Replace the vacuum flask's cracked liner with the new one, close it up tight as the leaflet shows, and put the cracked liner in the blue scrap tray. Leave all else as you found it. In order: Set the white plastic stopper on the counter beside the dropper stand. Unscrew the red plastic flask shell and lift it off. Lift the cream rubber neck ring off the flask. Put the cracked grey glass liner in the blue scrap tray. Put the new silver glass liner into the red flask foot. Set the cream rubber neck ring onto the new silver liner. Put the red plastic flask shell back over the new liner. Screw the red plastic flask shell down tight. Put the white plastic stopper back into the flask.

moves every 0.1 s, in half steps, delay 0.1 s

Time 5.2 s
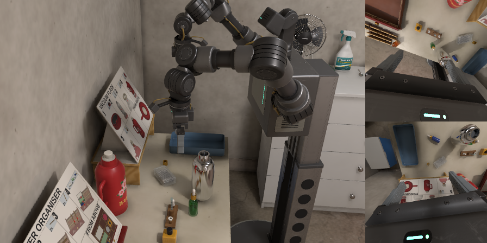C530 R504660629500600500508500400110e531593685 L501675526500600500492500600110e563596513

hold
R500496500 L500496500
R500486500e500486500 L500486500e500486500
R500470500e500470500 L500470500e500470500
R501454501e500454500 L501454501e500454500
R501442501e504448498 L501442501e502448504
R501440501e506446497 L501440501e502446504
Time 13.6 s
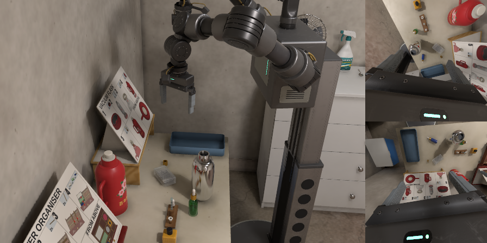C530 R504627629500600500508500400110e531561685 L499659558500600500421500561110e544575518

L499500501
hold
B500500502
B500500509
B500500521
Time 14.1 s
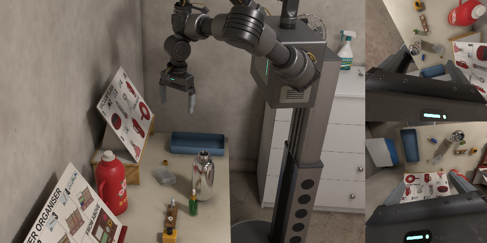C530 R504627628500600500509500400110e530561684 L499659557500600500420500560110e545575518

L503500497 B500500533
R503500494 L503500494 B500500543
B500500552
B500500560
R501498499 L503498497 B500500568
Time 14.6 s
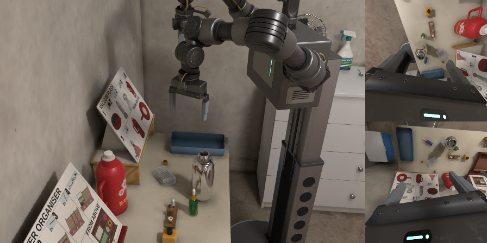C530 R506627610500600500524500403110e523561670 L513659539500600500411500546110e565575507

B500500574
B500500580
R503500497 L503500500 B500500583
R503500497 B500500585
B500500585
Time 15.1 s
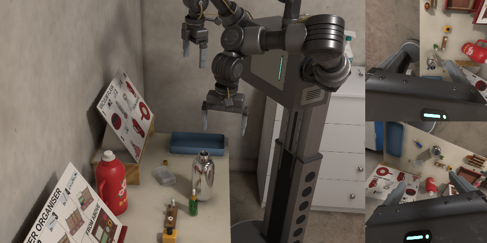C530 R515627582500600500548500412110e518561648 L539659515500600500403500523110e594575498

B500500583
B500500580
B500500576
B500500571
B500500562
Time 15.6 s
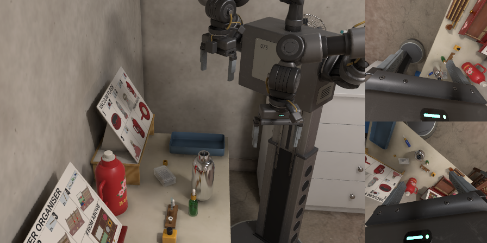C530 R536627553500600500572500431110e518561613 L579659497500600500400500492110e640575498

B500500554
R497500503 B500500545
B500500535
L494498503 B500500524
B500500513
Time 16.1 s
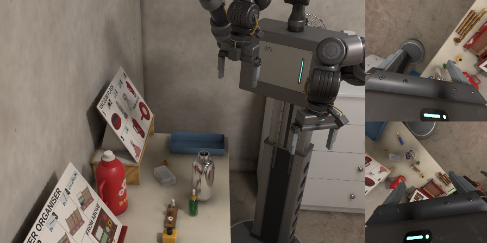C530 R548627542500600500581500442110e522561600 L599659493500600500402500478110e658575502

R494500503 L494500503 B504500504
L496500502 B514500499
B527500499
B541500500
B551500500
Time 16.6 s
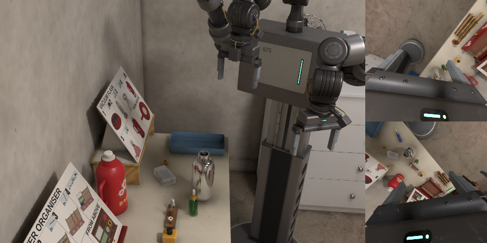C530 R544627535500600499582500443110e517561590 L596658486500600499403500477110e655575495

B559500500
B562500500
B561500500
B557500500
B550500501
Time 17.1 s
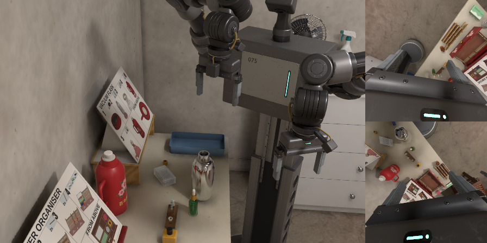C530 R527628510500600500582500443110e503561570 L579660461500600500403500477110e641575475

B539500501
B525500500
B511500499
B502500494
B500500485
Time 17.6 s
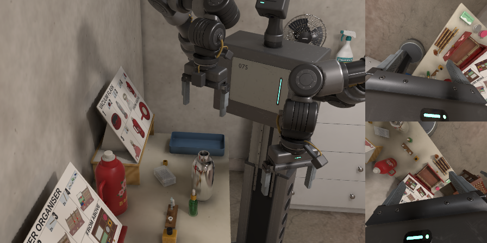C530 R518628498500600501582500443110e493561556 L570660449500600500403500477110e630575460

B500500473
R494500503 L494500500500502500500 B500500461
L489504495 B499500450
L490504496 B500500441
R496500502 B500500433
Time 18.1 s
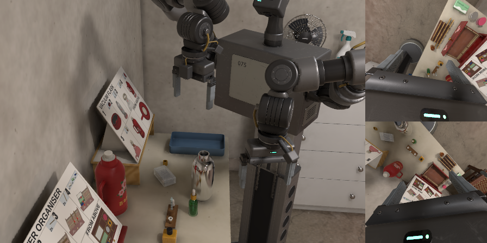C530 R508627508500600500574500433110e490561566 L553660453500600500401500490110e617575457

L500496508 B500500427
L502496507 B500500422
B500500418
R499500501 B500500416
B500500417
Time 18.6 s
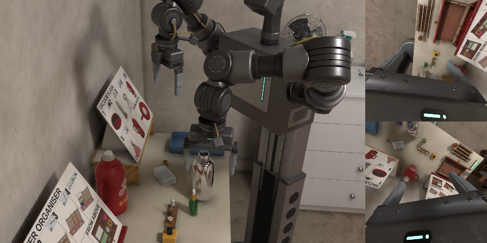C530 R489627534500600500554500416110e487561593 L518659469500600500401500517110e581575454

B500500418
B500500421
B500500427
B500500433
B500500441
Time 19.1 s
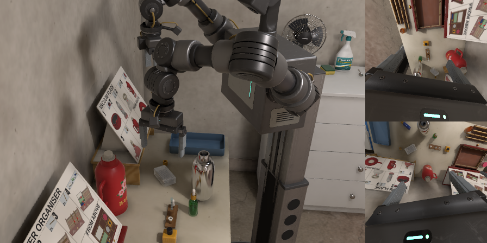C530 R477627564500600500528500404110e492561622 L487659493500600500410500544110e543575462

B500500450
B500500461
R501500496 L503500497 B500500471
B500500483
R503500494 L504500496
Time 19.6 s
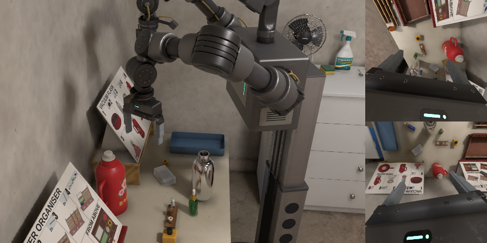C530 R474627580500600500514500401110e498561638 L473659509500600500418500557110e522575471

hold
R501500496
hold
hold
L500498503
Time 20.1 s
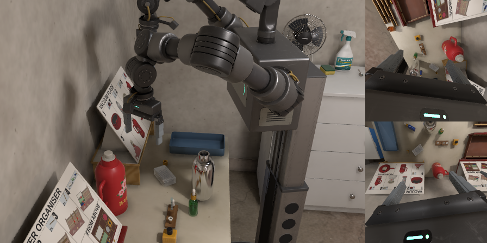C530 R475627580500600500513500401110e499561638 L473660509500600500418500557110e521575472

hold
hold
hold
R500504506500494500500 L499502501
R500512514500488500500e499496518 L496502504
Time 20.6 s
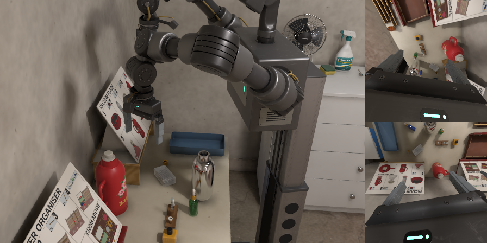C530 R475627580500600500514500401110e499561638 L473659509500600500418500557110e521575472

R499522527500482500500e501494531 L495504511
R498530534500476500500e502492538 L492504517500500500497
R497538544500468500500e505492547 L489506517
R497542547500462500500 L486506517500502500495
R498544551500458500500e495502554 L483508517
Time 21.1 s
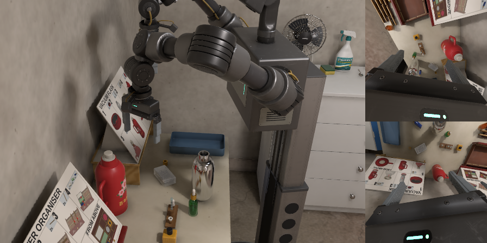C530 R474634587500600500532500405110e499560645 L471660512500600500418500557105e519576474

R497546552500458500500 L482508519
R497548555500458500500 L481508520
R498550557499458499500 L483508520500500500497
R498548557500458500500 L483508520
R498546557500458500500 L485508519
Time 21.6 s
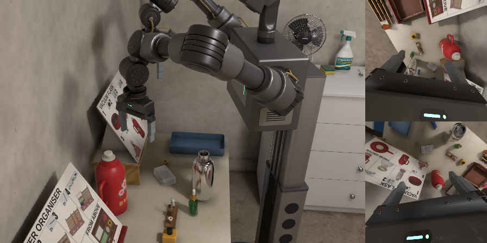C530 R474646601500600500565500424110e495563660 L467663517500600500418500558102e514577479

R497546552500458500500 L485506519
R497546550500458500500e492516543 L486506517500502500497
R498546545500458500500 L485506519500502500507
R500544544503460500500 L485508519
R499540538503460500500 L485508519
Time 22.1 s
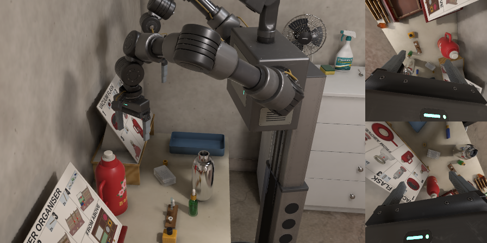C530 R473657613500600500587500450110e493568670 L463664521500600500419500558099e511578483

R502538532504458501500 L485508519500500500497
R503534525504458501500 L485506519500502500507
R503532520506458503500 L485506519501502501505
R502532516506460503500e494506494 L485506519
R502532516506460503500 L485506519
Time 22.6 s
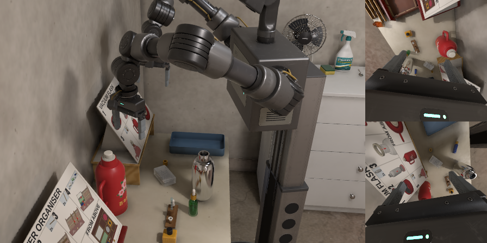C530 R473666619498600504598502483110e491571672 L460666525500600500419500559095e507580488

R500532514506458503500 L485506519
R499530516506458503500 L483508517
R500530514507458501500 L482508519
R500530514507460501500 L483508517500502500496
R502532513506460503500 L485508516
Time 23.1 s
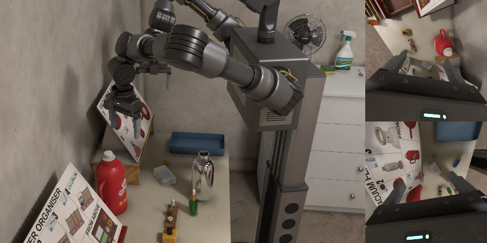C530 R473672622495600507599504514110e489573671 L456667529500600500419500559090e505581492

R503532514504458501500e490510496 L488510516
R503532514504458501500 L486510517
R503530514506458503500 L486508517500500500497
R502532516506460503500 L485510519500500500507
R499530516506460503500 L483508520
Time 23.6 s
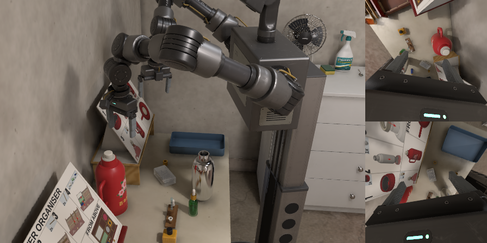C530 R474681625490599509587504549110e486576669 L452670534500600500420500560087e501583497

R498532517506460503500 L483508520
R497530514506458503500 L485508519500502500497
R497532514506458503500 L486510517
R499532513507458501500e480540512 L488512519500502500505
R499532513506460503500 L486512517
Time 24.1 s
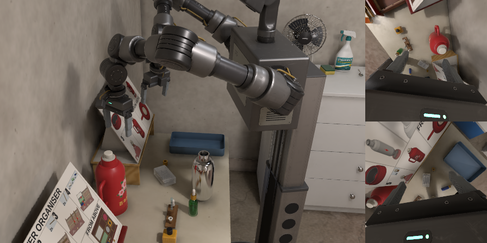C530 R473687629486598510568503573110e483580670 L449672538500600500420500560082e499585502

R500532511506460503500 L486512517
R500530508503460506500 L485512519
R500528506503458506500 L488514519500502500497
R500526500500458508500 L488514519499502501507
R500526494499460510500 L489514517
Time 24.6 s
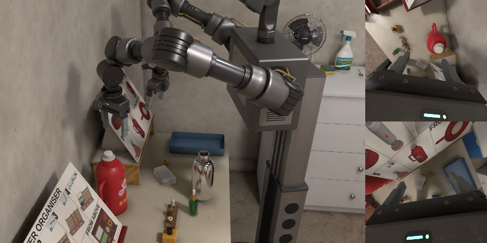C530 R473695631478597507536502593110e479590673 L445675543500600500421500561079e496588508

R500526492497460511500 L488514516
R500524492496460510500 L488518513500502500496
R498524493496460510500 L489520512
R500522494495460511500e496532527 L490520510500502500497
R503524494496460513500 L489518512
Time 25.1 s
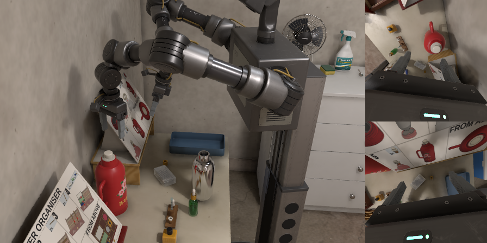C530 R473701629470595495504506600110e477598678 L443680546500600500422500562074e493592513

R501522493496460513500 L490520510
R503524491497460511500 L490520510
R503524491496460510500 L490520510500502500496
R503526491496460510500 L490520510
R501524493495460511500 L493522510500502500500
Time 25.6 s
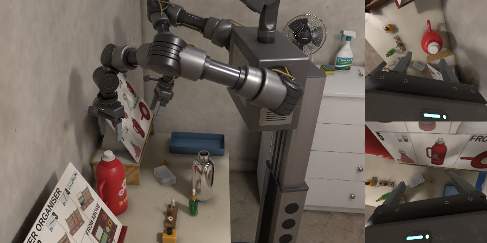C530 R473707627465592482471508595110e477609688 L440684548500600500422500563070e491596516

R501524493495460511500 L493520510
R501522490495460511500 L493520510500502500497
R504524490495460511500 L492520509
R504524490496460513500 L493522507
R504524490496458513500 L493524507501502501500
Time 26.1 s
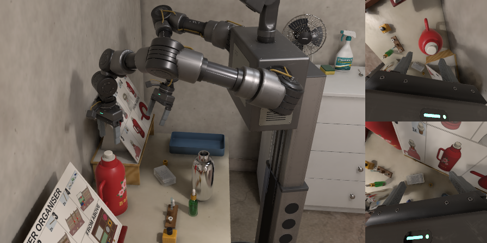C530 R474713625465588467441507580110e483624703 L438689550501600500423501564067e490600519

R504522490496458513500e535550553 L493522510501502501497
R504524490495460511500 L493524510500502500507
R505526491496460510500 L495522511
R504520493496464510500 L493518510
R506518494497468509500 L493516507
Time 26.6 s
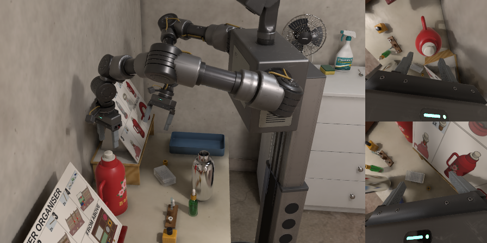C530 R474718623470584454418502557110e490635713 L437695553500600500424500565064e489604523

R504512496496476507500 L494512506
R504508496497484506500 L497508503501502501503
hold
R504502498500496500500 L500502500500500500496
hold
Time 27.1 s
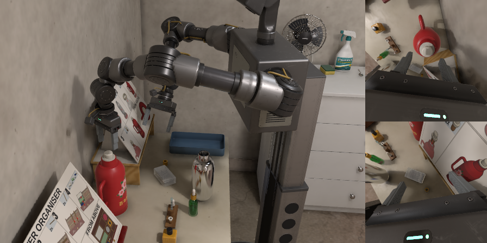C530 R475720622473582449412500547110e493638716 L436696553500600500424500565067e488606524

R500500500
hold
hold
hold
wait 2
L500504500500500500497
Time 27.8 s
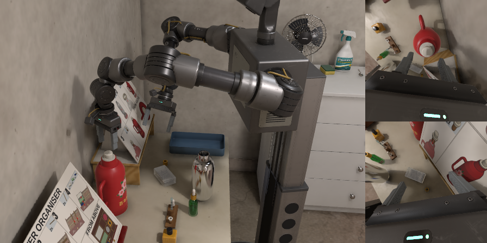C530 R475720622474582449411500546110e493638716 L436697554500600500424500565063e488606524

L500508500500500500494
L500516500
L499520499500500500496
L497526497
L497530497
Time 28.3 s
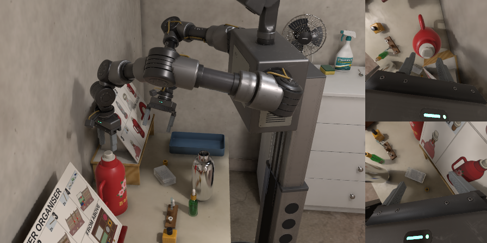C530 R475720622474582449411500546110e493638716 L436700554500600500424500565053e488608524

L497532497
L499532499501500501496
L499530499
L500526500
L500520500
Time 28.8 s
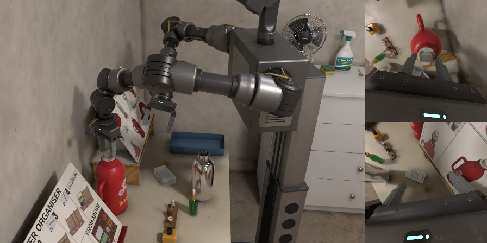C530 R475720622474582449411500546110e493638716 L435708553500600501424500565049e487614524

L501514501
hold
L501502501500500500503
hold
L501500501500500500460
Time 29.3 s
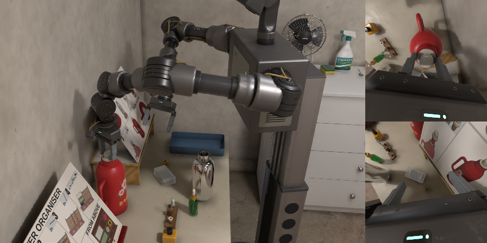C530 R475720622474582449411500546110e493638716 L435709553500600501424500565052e486615524

L500500500500500500460
L500500500500500500460
L501500499500500500460
L501500499500500500466
hold
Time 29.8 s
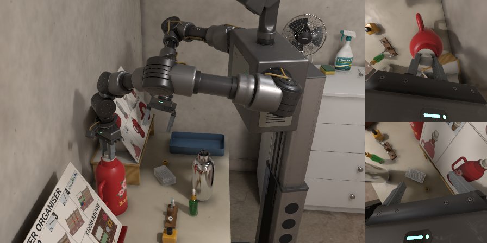C530 R475720622474582449411500546110e493638716 L435709553500600501424500565032e486615524

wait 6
L500498500
L500496500
L501494499
L500492497
L500492497
L500492497
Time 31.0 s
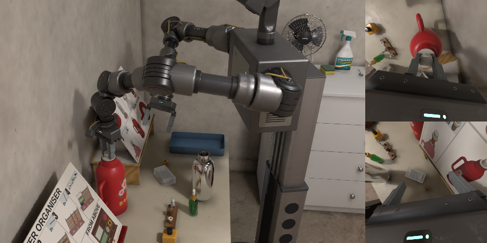C530 R475720622474582449411500546110e493638716 L435708553500600501424500565032e486614524

L499494499
hold
hold
L500498500
hold
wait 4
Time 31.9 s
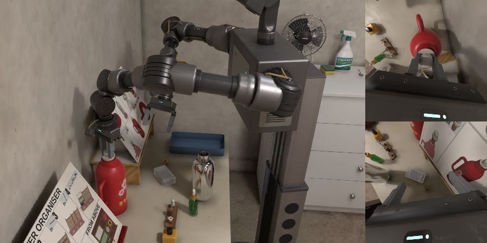C530 R475720622474582449411500546110e493638716 L435707553500600501424500565032e487614524

L500490500
L500480500
L500462500
L501450501
L509440503497500500500
L521438507
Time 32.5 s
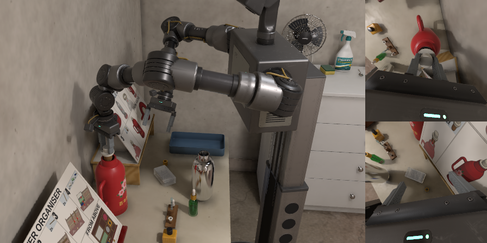C530 R475720622474582449411500546110e493638716 L435702553500600501424500565032e487610524

L544456509
L564480514
L577502515
L578512517
L578514520
